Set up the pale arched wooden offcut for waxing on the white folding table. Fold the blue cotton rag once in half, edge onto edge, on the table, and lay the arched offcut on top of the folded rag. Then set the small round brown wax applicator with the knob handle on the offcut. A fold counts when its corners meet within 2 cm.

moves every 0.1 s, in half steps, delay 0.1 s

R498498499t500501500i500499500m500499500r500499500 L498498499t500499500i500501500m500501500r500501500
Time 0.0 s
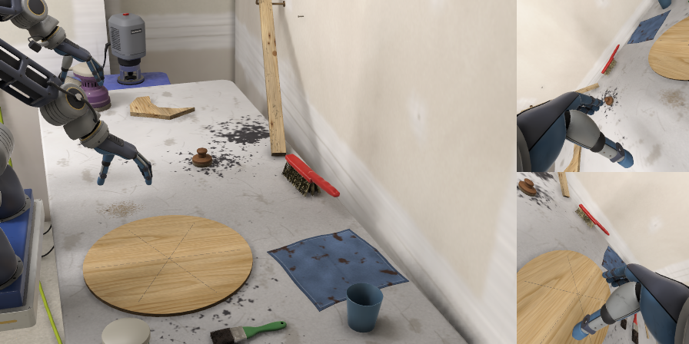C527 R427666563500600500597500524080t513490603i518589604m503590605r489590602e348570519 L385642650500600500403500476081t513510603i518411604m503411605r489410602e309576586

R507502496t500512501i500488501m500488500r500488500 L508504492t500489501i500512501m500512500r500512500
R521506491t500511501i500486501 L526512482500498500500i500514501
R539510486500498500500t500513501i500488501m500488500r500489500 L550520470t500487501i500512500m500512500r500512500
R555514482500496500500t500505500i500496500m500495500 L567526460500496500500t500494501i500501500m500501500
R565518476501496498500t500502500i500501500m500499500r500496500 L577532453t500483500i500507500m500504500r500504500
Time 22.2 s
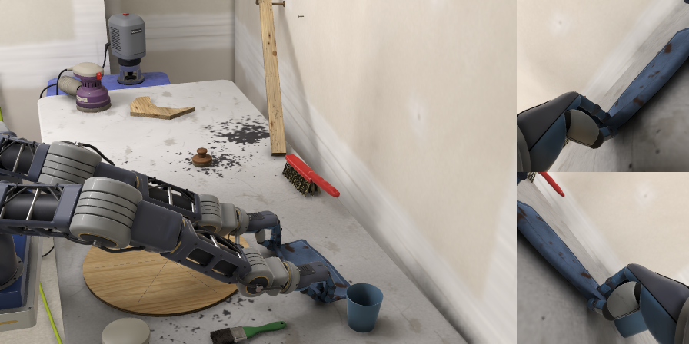C527 R536713527541589521579454541000t513526604i517538604m503536604r490538602e438635478 L513713573540589521421545459000t514473603i518462604m503464604r489461603e410640525

Rt500484501i501527501m500529501r499526500 Lt500534500i500452500m499455501r500454499
Ri500522500m501521500 Lt500532497m502469498r501470497
Ri500512499m500512499r502510499 Lt500531494i498482496m502486497r503487497
Rt500495500r501505499 Lt501529492i499493498m501491498r502493497
Rt500495501 Lt500528491m500494498
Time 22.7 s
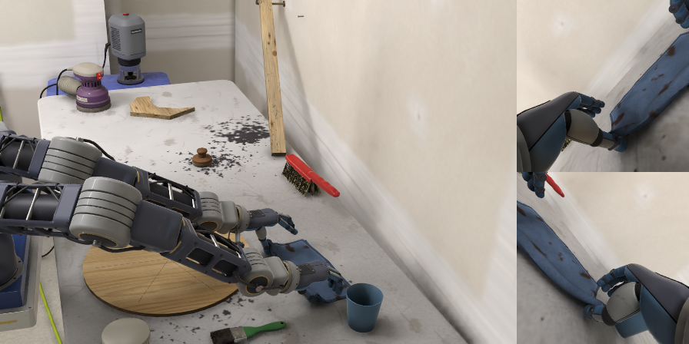C527 R536713527541589521579454541038t513515604i518566606m503566606r489565603e438635478 L514711573541589521421546459068t513496607i518414605m503416607r489415604e410639526

Rt500494500 Lt500527490r500496499
Lt500524490
Rt500493500 Lt500521490
hold
Rt500493500
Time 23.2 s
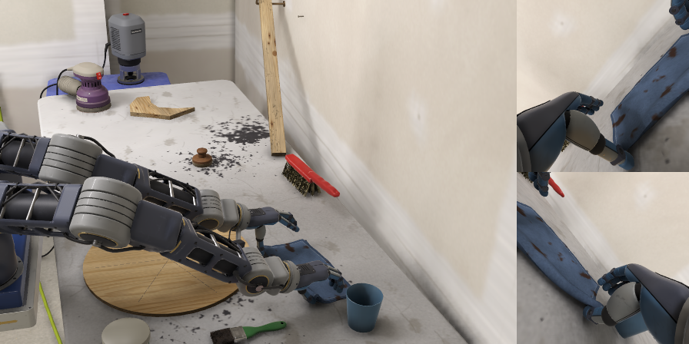C527 R536713527541589521579454541042t513513604i518567605m503568605r489568602e438635478 L514711573540589520421545459081t513514602i518411604m503410605r490410602e411638527

Rt499493501 Lt501508495
Rt499492501 Lt501504498
Lt501501500
R489498495 L485510496t501499501
R474490489t499492500 L472502490t501497502
R460478481499502502500 L459486489t500497502
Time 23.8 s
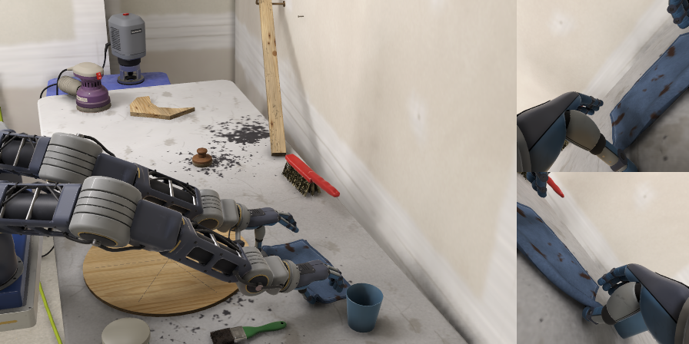C527 R536712527541589521579454541043t512511605i518567605m503568605r489568602e437634478 L513711573539590520420544459081t513520599i518411604m503410605r490410602e410637526

R444462477498504506500 L454460502501496498500t500498501
R432450475495504509500t501503500 L456432523498492499500t499498501
R421442472494508515500t501505500 L461418545498488501500t499496501
R416438473493510519500t501505500 L464420563497488503500t499495502
R415436471492510521500 L461434576495488505500
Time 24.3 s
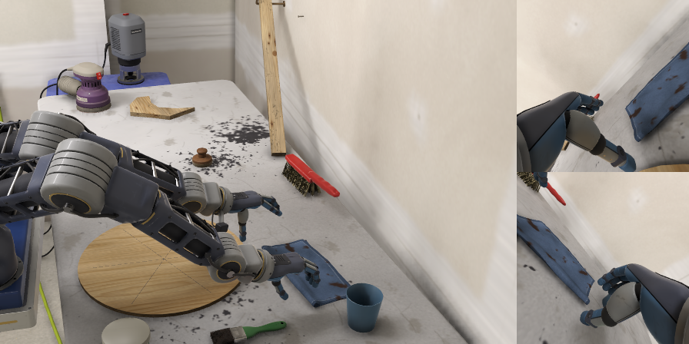C527 R520703521535592517584461539047t512508605i518567605m503568605r489568602e427615477 L502699577538590521422544454081t513514602i517411604m503410605r490410602e403624525

R414436473492510521500t500502500 L456452587495488505500
R414436473492510521500 L452474595495488503500
R414436473492510521500 L450490598497490503500
R415436471492510523500 L448496600497490503500
R417438471492508521500 L449498598497490503500
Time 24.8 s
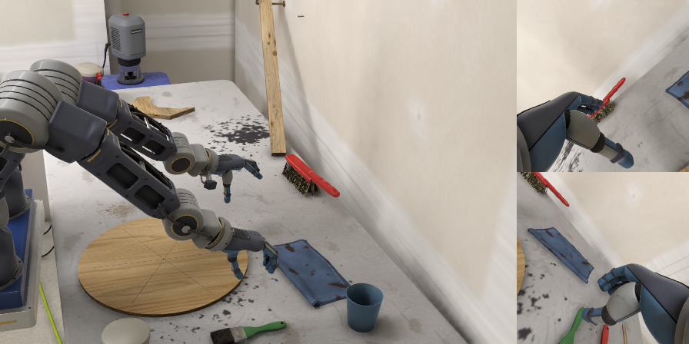C527 R496686512518598507593480532044t513511605i518567605m503568605r489568602e406591482 L491688600533592521426539445081t513511603i517411604m503410605r490410602e402605541

R419440472492508521500 L449498598495490503500
R428446476495508517500 L449498598495490503500
R446460483496506514500 L448498600497490503500
R466476489497504510500 L450498598497492503500
R485486496 L450498598495492503500
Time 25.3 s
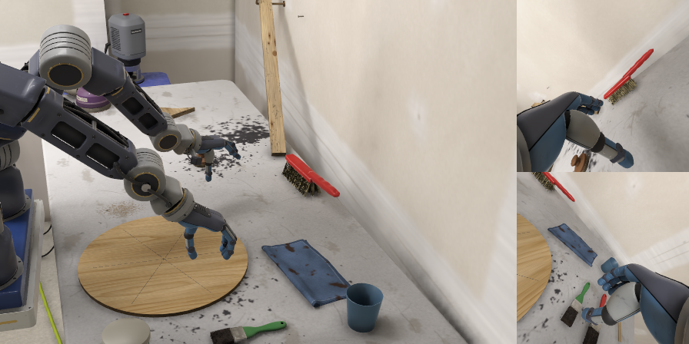C527 R476672505502600501597498525044t512511605i518567605m503568605r489568602e385580484 L477688627528594521431535437081t513511603i517411604m503410605r490410602e404595562

L449498598495490503500
L449498598497490503500
L449498598497490503500
L449498598495490503500
L449498598495490503500
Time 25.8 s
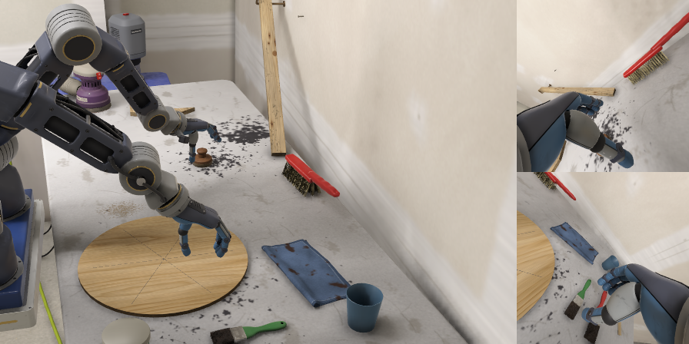C527 R475670505500600500597500524044t512511605i518567605m503568605r489568602e383579484 L464688653523595520435530430081t513511603i517411604m503410605r490410602e402591585

L448498600497490503500
L450498598497490503500
L449498598497490503500
L449498598495490503500
L449498598496492501500
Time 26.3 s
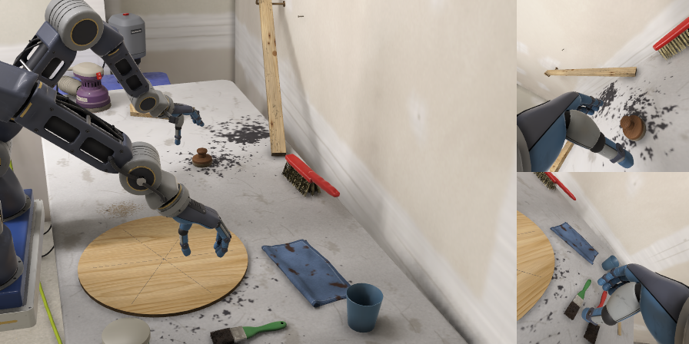C527 R475670505500600500597500525044t512511605i518567605m503568605r489568602e383579484 L450688680518597518441526423081t513511603i517411604m503410605r490410602e397590606

L449498598498492501500
L449498598497490503500
L450498598497490503500
L449498598497490503500
L449498596495490503500
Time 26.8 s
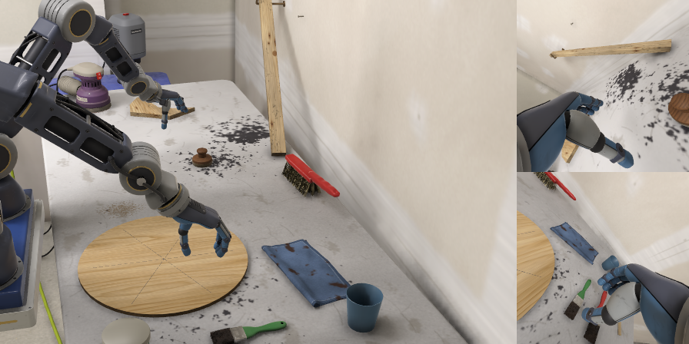C527 R475670505500600500597500525044t512511605i518567605m503568605r489568602e383579484 L437688707514598516448522417081t513511603i517411604m503410605r490410602e387593627

L449500596495490503500
L449498598498490501500
L450498598498492501500
L450498598497492503500
L449498598497490503500e436560570
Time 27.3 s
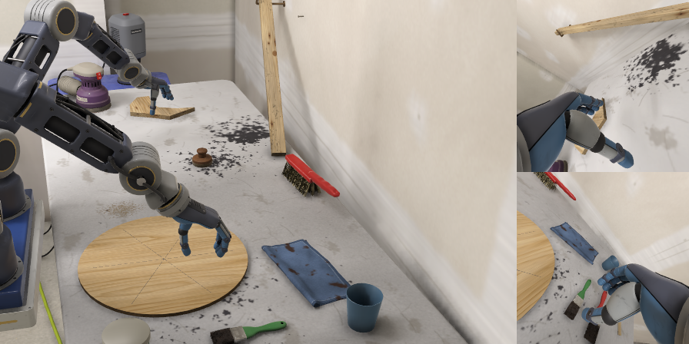C527 R475670505500600500597500525044t512511605i518567605m503568605r489568602e383579484 L423688733510599514455517412081t513511603i517411604m503410605r490410602e370601647

L450504594498490501500
L450514592498490501500
L457526584497490503500
L462538572497490503500
L469550560498490501500
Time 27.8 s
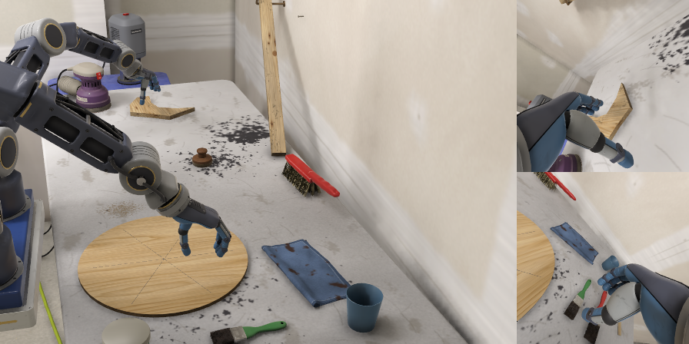C527 R475670505500600500597500524044t512511605i518567605m503568605r489568602e383579484 L410692758506599511463512408081t513511603i517411604m503410605r490410602e358620664

L476558549498490501500
L481558538497492503500
L486550527499494502500
L491534516500496500500
L494514507
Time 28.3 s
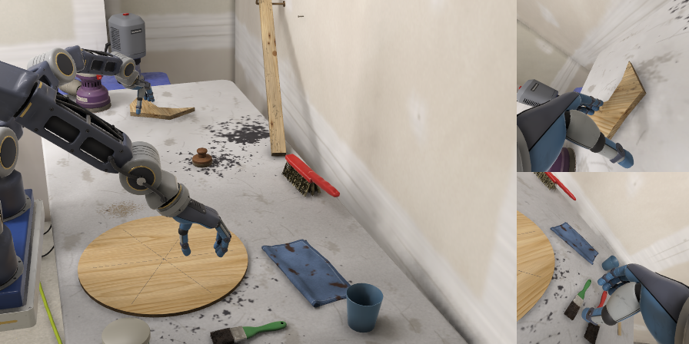C527 R475670505500600500597500525044t512511605i518567605m503568605r489568602e383579484 L404706771503600508470509405081t513511603i517411604m503410605r490410602e360642671

hold
hold
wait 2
R499500498
hold
R499498498
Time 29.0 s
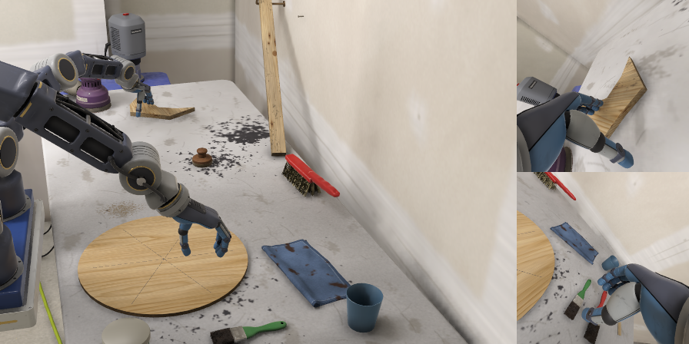C527 R475671505500600500597500524044t512511605i518567605m503568605r489568602e383579484 L403708772503600508471509405081t513511603i517411604m503410605r490410602e361645671

hold
hold
L501498498
L501508498
L498528499
L498538499
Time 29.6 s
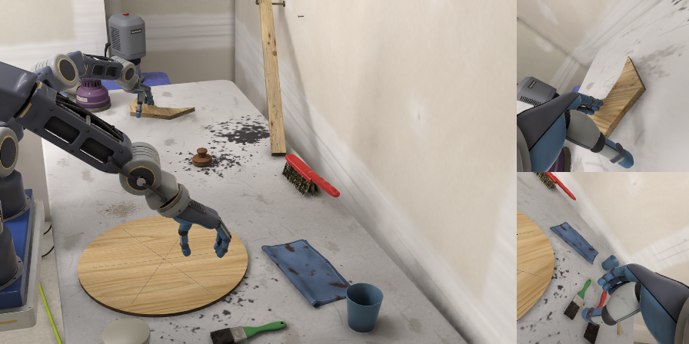C527 R475670505500600500597500524044t512511605i518567605m503568605r489568602e383579484 L403710772503600508471509405081t513511603i517411604m503410605r490410602e361645671

L500530500
L501526498
L499528496
Lm501502502
L496522491493500502500m501504503
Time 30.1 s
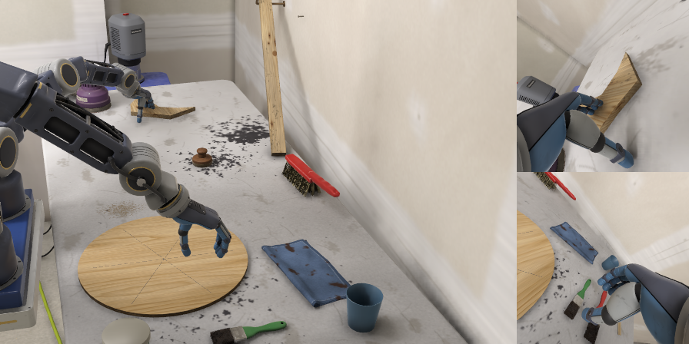C527 R475671505500600500597500525044t512511605i518567605m503568605r489568602e383579484 L404714773504599512471512405081t513511603i517410604m503407603r490410602e362648672

hold
Lm500508503
hold
Lm500510504
Li500502501m500511504
L499520481
L498520462m500512503
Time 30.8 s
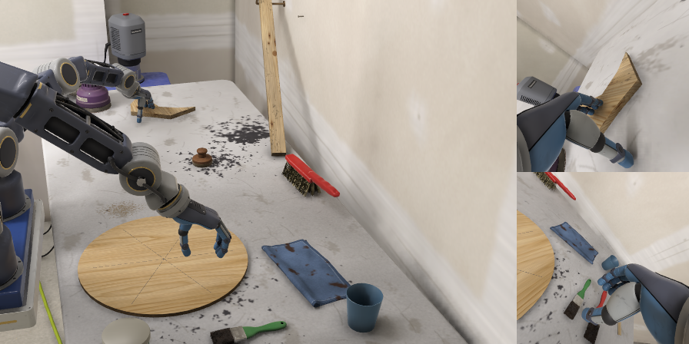C527 R475671505500600500597500524044t512511605i518567605m503568605r489568602e383579484 L404714773504599513471513405081t513510603i518411604m503406604r490410602e362648672

L496520445m501515503
L497520435m501518504
L496522431m501519503
L495522428i500503501m501521503
L494524430m501522503
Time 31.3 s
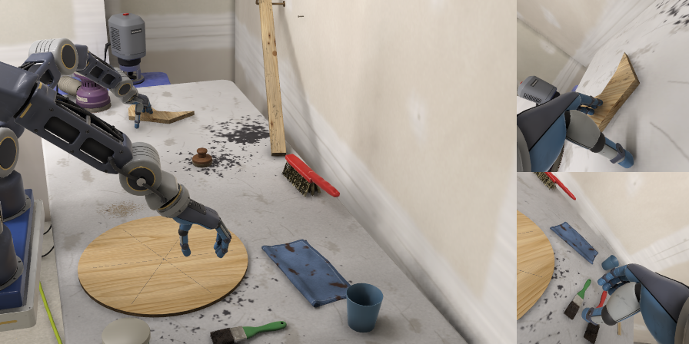C527 R475671505500600500597500524044t512511605i518567605m503568605r489568602e383579484 L403714760504599513471513405081t513510603i518410604m503403604r490410602e364631667

L496526439m502523503
L497526451m502524503
L496526470m502525502
Lm502526502
L495526486m501526502
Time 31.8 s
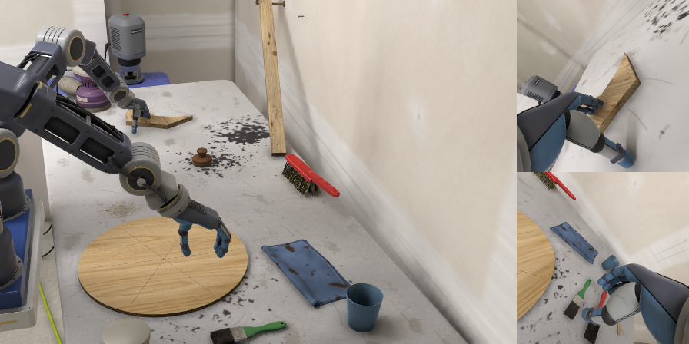C527 R475671505500600500597500525044t512511605i518567605m503568605r489568602e383579484 L403714751504599513471514405081t513510603i518412604m503406604r490410602e371621661

Lm501525502
Lm501524502
Lm501524502
Li500499500
L495528486
Lm501524503
hold
L495516486i500499500
L497502487
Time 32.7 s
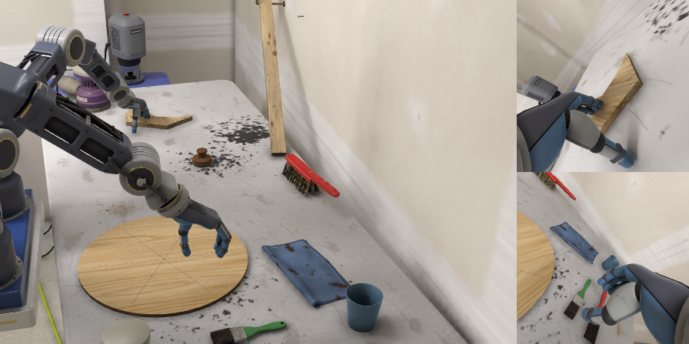C527 R475671505500600500597500524044t512511605i518567605m503568605r489568602e383579484 L403714751504599513471514405081t513510603i518412604m503410605r490410602e371621661

L508492494487498501500
L524482504486494496500m501515500
L539484517485492494500m501507500
L551490526486490490500m500491500
L546498523488492491500m499481499
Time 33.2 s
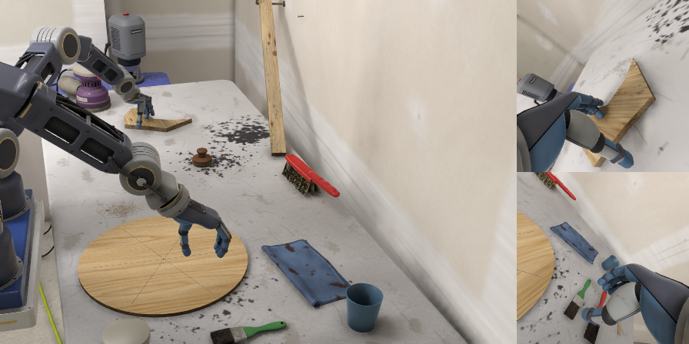C527 R475670505500600500597500524044t512511605i518567605m503568605r489568602e383579484 L408710752505600506474507404076t513511603i518411604m504432607r490410602e367622663

L535498516491494494500m499482499
L518496509m499487498
L508498502499498498500
L500498500501500498500
hold
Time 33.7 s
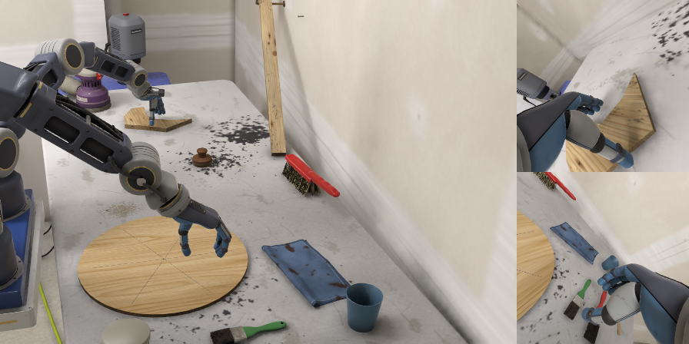C527 R475670505500600500597500525044t512511605i518567605m503568605r489568602e383579484 L416710756511599499480501402081t513510603i518411604m503411606r490410602e368631666

hold
L502504492500498500500
L507512483500496500500
L506522485
L502528492
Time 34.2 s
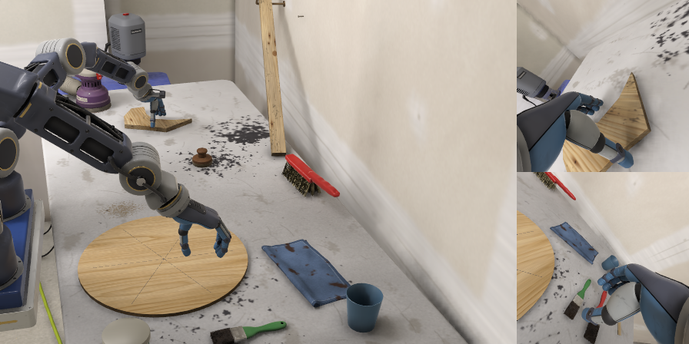C527 R475670505500600500597500524044t512511605i518567605m503568605r489568602e383579484 L417712754511599499481501402081t513510603i518411604m503410605r490410602e369630665

L501522498
L498508499
hold
hold
hold
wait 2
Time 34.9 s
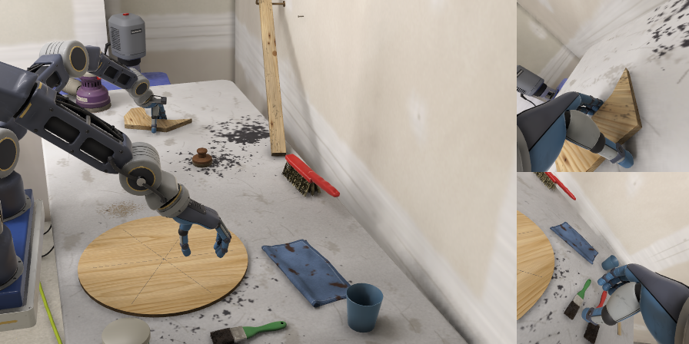C527 R475670505500600500597500524044t512511605i518567605m503568605r489568602e383579484 L418716754511599500481502402081t513510603i518411604m503411605r490410602e371632665

hold
Lm500499500
Lt500491501i500508501m500505500r500505500
hold
Lt500492501i500507501
Lt500494500i500505500m500506500r500504500
Lt500494500i500505500m500506500r500504500
Li500504500m500506501r500504500
Lt500499500i500499500m500506501r500504500
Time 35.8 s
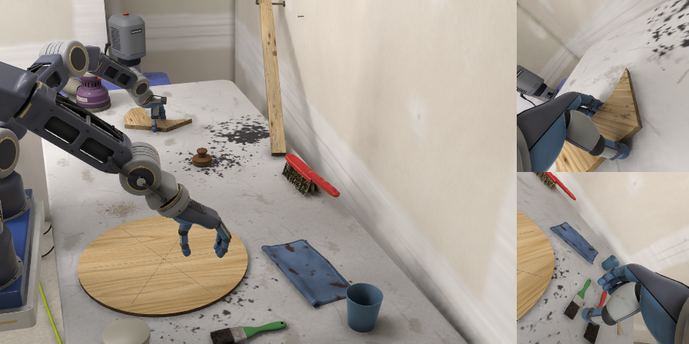C527 R475670505500600500597500524044t512511605i518567605m503568605r489568602e383579484 L418716754511599500481502402069t513500604i518422605m504416604r490418602e371632666

Lm500506501r500504500
Lr500504500
Lm500506500r500504500
Lr500504500
Lm500505500r500505500
Lm500506500r500499500
Lr500499500
hold
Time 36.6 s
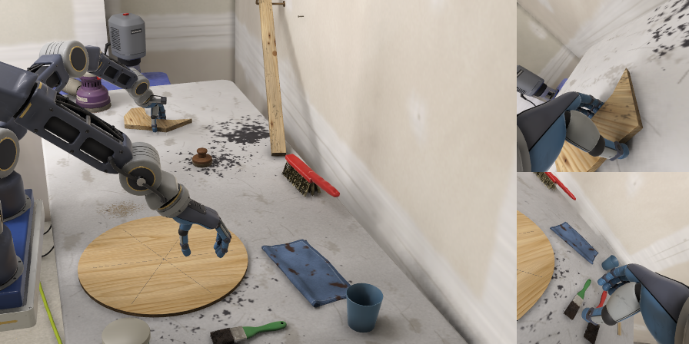C527 R475670505500600500597500524044t512511605i518567605m503568605r489568602e383579484 L418716754511599500481502402066t513501604i518420605m504423605r490424602e371632666

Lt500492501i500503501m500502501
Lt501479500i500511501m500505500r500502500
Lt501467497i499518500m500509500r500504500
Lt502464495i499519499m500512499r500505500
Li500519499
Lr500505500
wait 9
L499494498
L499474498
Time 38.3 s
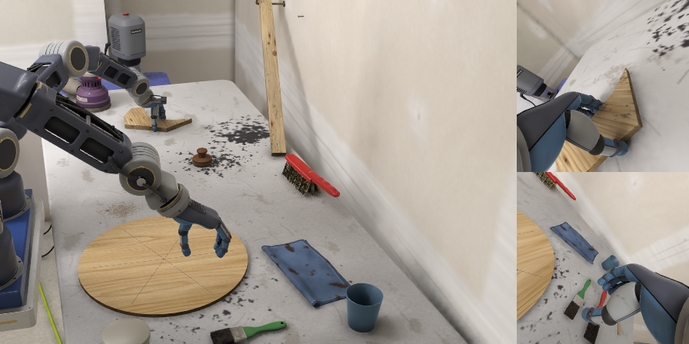C527 R475670505500600500597500524044t512511605i518567605m503568605r489568602e383579484 L418715754511599500481502402062t513497605i518422605m504423605r490425602e371632666

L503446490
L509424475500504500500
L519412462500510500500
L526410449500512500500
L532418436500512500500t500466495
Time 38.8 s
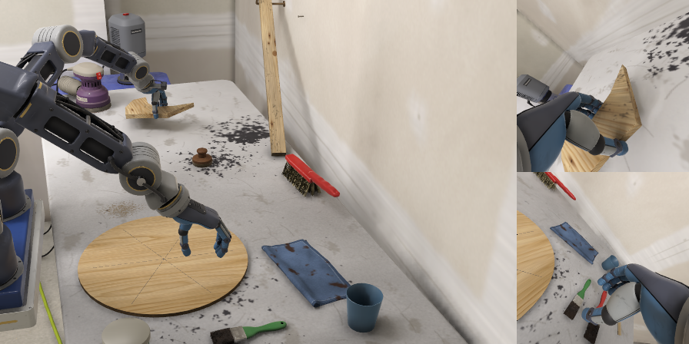C527 R475670505500600500597500524044t512511605i518567605m503568605r489568602e383579484 L421699747511599499477501403062t514497605i518423605m504424605r489425602e369620661

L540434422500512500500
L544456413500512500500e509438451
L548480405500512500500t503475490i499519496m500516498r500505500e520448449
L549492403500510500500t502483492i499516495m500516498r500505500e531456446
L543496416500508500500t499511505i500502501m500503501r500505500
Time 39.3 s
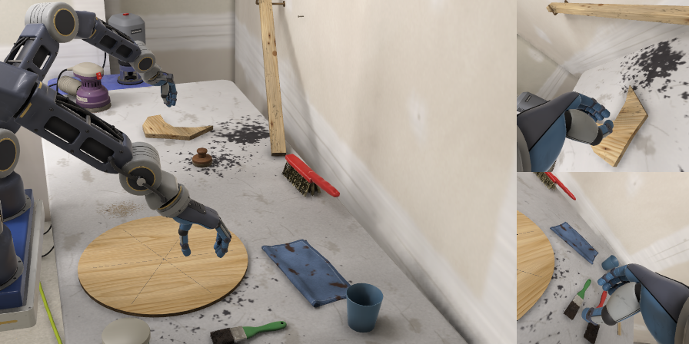C527 R475670505500600500597500524044t512511605i518567605m503568605r489568602e383579484 L433687725511599498466502406002t515459598i517447603m504441603r490431602e371602648

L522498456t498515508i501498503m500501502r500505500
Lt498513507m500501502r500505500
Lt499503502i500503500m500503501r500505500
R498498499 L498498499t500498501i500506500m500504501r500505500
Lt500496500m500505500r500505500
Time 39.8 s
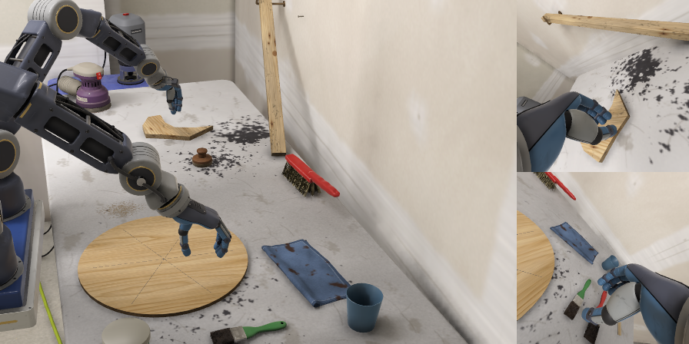C527 R475670505500600500597500524044t512511605i518567605m503568605r489568602e383579484 L437687717510599498464502407010t513470604i517449605m504446605r490438602e376598642

Lt500496500i500505500m500505500r500505500
R498498499 L498498499i500505500r500507500
L499500504500498500500t500516500i500486500m500489500r500496500
L500504508500496500500t500528500i500474500m500479500r500486500
L498506514500494500500t500537500i500468501m500471501r500474501
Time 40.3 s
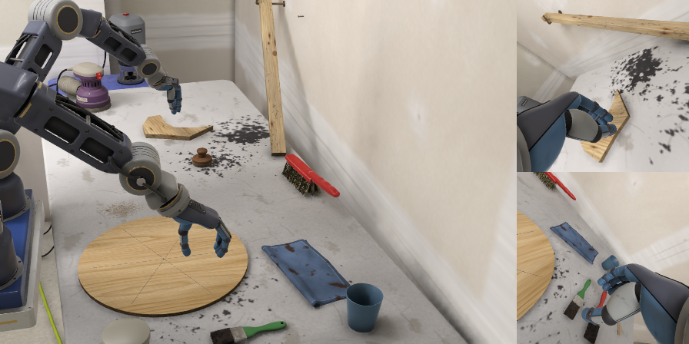C527 R475670505500600500597500524044t512511605i518567605m503568605r489568602e383579484 L437687717510599498464502407014t513473605i518448606m504445606r490442602e376598642

L499508520500490500500t500530499i500468498m500470500r500473500
L500512525500488500500t500520497r500480499
L500516529500486500500t500509498m500488499r500489498
L501518534500484500500m500496499
L501522535500482500500r500498500
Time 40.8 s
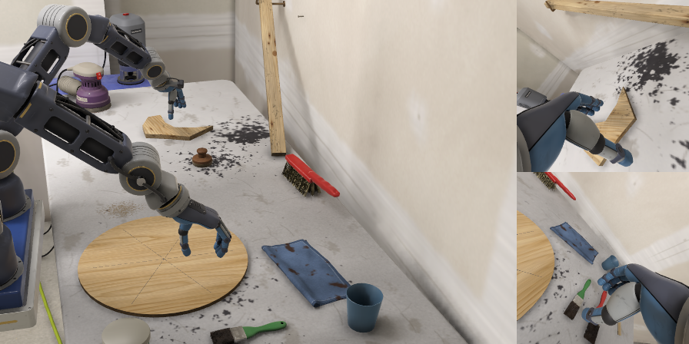C527 R475670505500600500597500524044t512511605i518567605m503568605r489568602e383579484 L437691724510599499475501403081t513510603i518411604m504411606r490411602e380603644

L501524535502484501500
L499526533502486501500
L500528529501488498500
L499528527501490498500
L499528520500492500500
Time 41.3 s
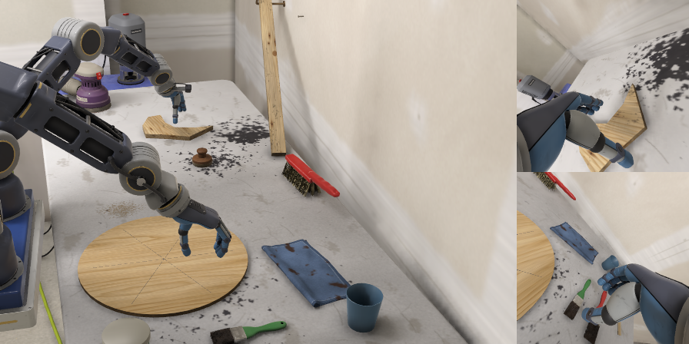C527 R475670505500600500597500524044t512511605i518567605m503568605r489568602e383579484 L438698733511599500488502401081t513510603i518411604m504411605r490410602e386612648

L498528514500494500500
L499528512
L500526508
L498522506
L499514504
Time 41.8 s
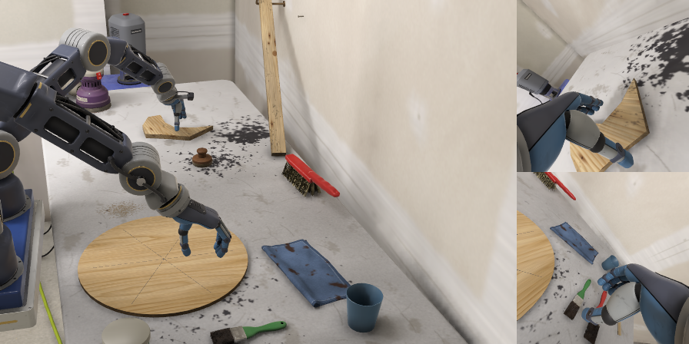C527 R475670505500600500597500524044t512511605i518567605m503568605r489568602e383579484 L438706737511599500491501400081t513510603i518411604m504410605r490410602e389620651

L499508502
hold
hold
L498500499
L498514499
L498528499
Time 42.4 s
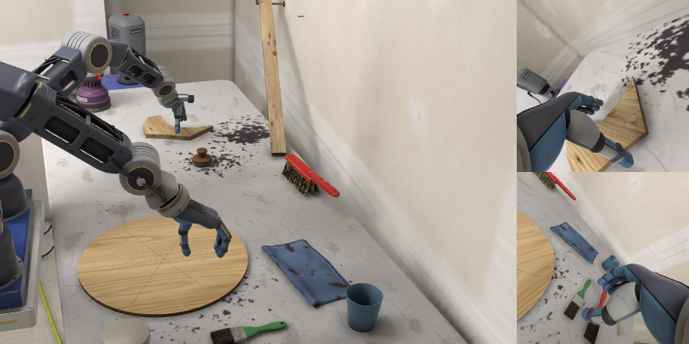C527 R475670505500600500597500524044t512511605i518567605m503568605r489568602e383579484 L438708737511599501491502400081t513510603i518411604m504410605r490410602e390622652

L498534499
L498532499
L498518499
L498504499
hold
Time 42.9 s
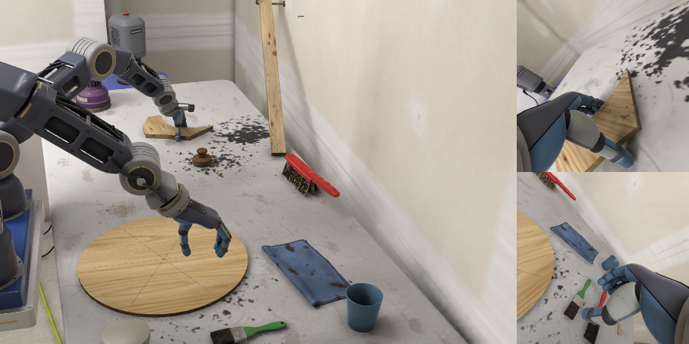C527 R475670505500600500597500524044t512511605i518567605m503568605r489568602e383579484 L438716737511599501491502400081t513510603i518411604m504411605r490410602e392626653

hold
Lt500496501i500505501m500505500r500505500
L499502498
Lt500494501i500507501m499505500
Lt500493500i500506500m499506500r500504500
Lm500506500r500504500
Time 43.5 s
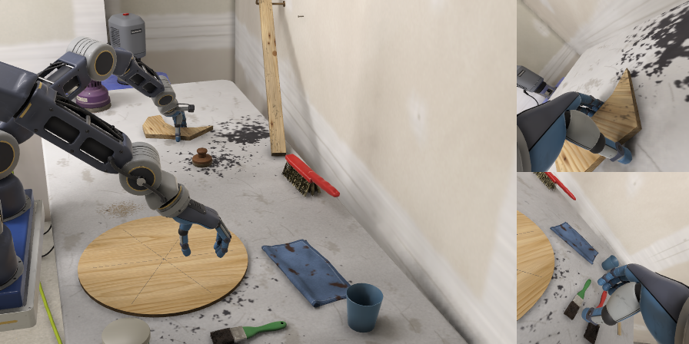C527 R475670505500600500597500524044t512511605i518567605m503568605r489568602e383579484 L438716737511599501491502400078t513506604i518418605m504413605r490415602e392626653

Lt500495500i500504500m500507501r500504500
Lt500493500i500505500m500507501r500504500
Lt500493500i500505500r500504500
Lt500498500i500499500r500504500
Li500499500m500506500r500504500
Lr500504500
Li500501500m500506500r500500499
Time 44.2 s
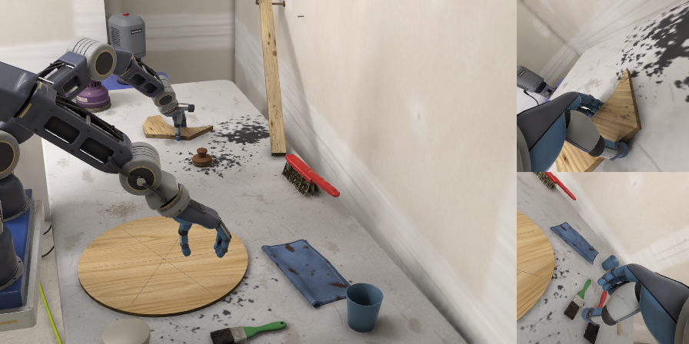C527 R475670505500600500597500524044t512511605i518567605m503568605r489568602e383579484 L438716737511599501491502400067t513500604i518421605m504419605r490423602e392626653

Lm500506500r500499500
hold
Lt500496501i500502501m500501501r500501500
Lt500483501i500509501m500504501r500502500
Lt501471498i500516500m500507500r500504500
Lt502463494i499521499m500511499r500505500
Lr500506500
hold
Li500520499
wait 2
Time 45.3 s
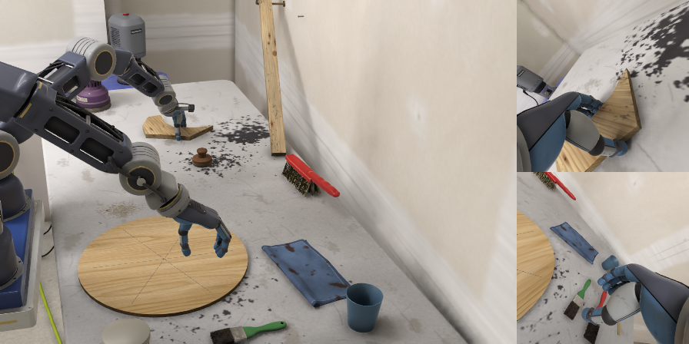C527 R475670505500600500597500524044t512511605i518567605m503568605r489568602e383579484 L438716737511599501491502400062t513497605i517422605m503423605r489424602e392626653

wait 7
L499492498
L499470498
L503442490500502500500
L509422475500506500500
L517412459500510500500
L523410444500512500500e481430464
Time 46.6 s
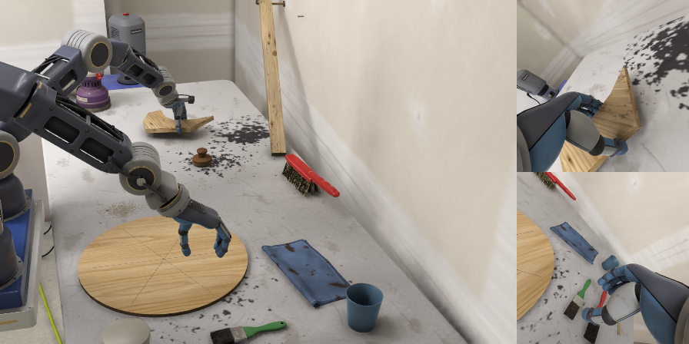C527 R475670505500600500597500524044t512511605i518567605m503568605r489568602e383579484 L439706735511599500489501401062t514497605i517422605m503423605r489424602e390619650

L531420432500514500500
L536436421500516500500
L541458410500514500500
L545478404500512500500t500465494
L546492400500512500500
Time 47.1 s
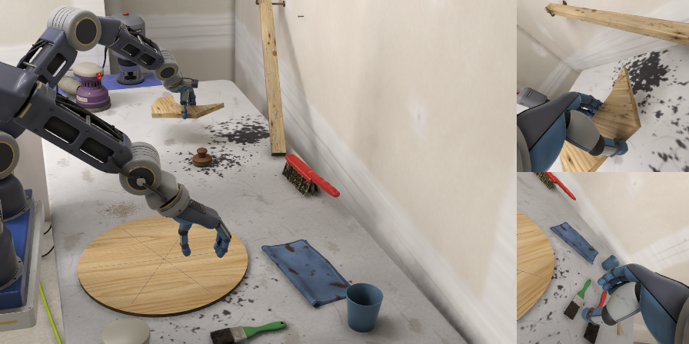C527 R475670505500600500597500524044t512511605i518567605m503568605r489568602e383579484 L448688715511599499477502403062t514497605i517422605m503423605r489424602e388602637

L544496400499512502500
L546496400499512502500
L546498400500512500500
L546498400500512500500e522484444
L544496400502512501500e519486445
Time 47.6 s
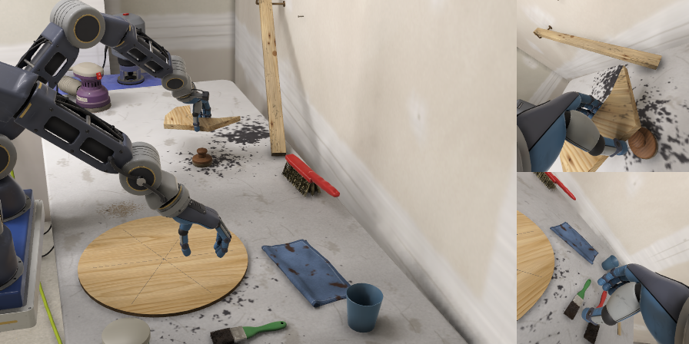C527 R475670505500600500597500524044t512511605i518567605m503568605r489568602e383579484 L461687688511599498466501406062t513497605i517422605m503423605r489424602e395595621

L544496400502512501500e520490443
L546498400500514500500e519494445
L546498400500512500500t499465494r501506500e519496447
L546498400500512500500e518498449
L546496400499512502500
